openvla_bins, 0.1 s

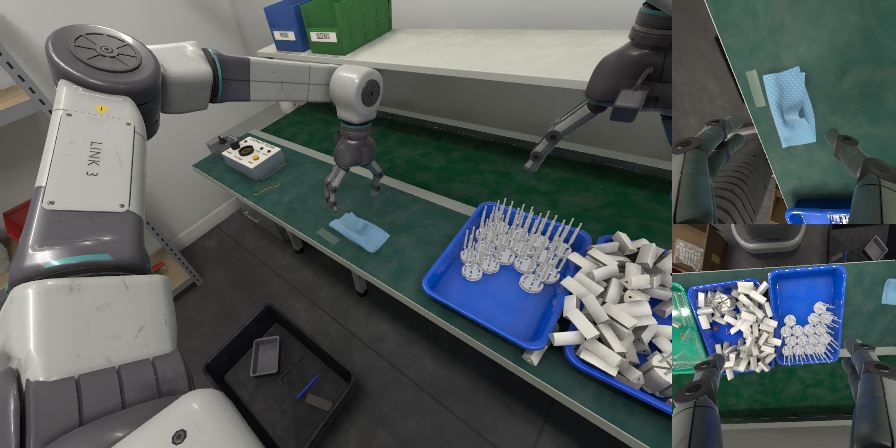R 329 -64 376, 19 70 69, -72 -38 59, 126, tips 0 -75 146, 12 74 147, -12 74 147. L 42 -61 699, 1 79 61, 90 -28 34, 90, tips 0 54 146, 12 -53 147, -12 -52 147. Camera 552, -19 -70 -69

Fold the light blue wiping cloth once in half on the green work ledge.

128 128 128 128 128 128 255 128 128 128 128 128 128 128 128 128 129 130 129 131 141 136 157 128 126 128 128 129 128 128 129 128
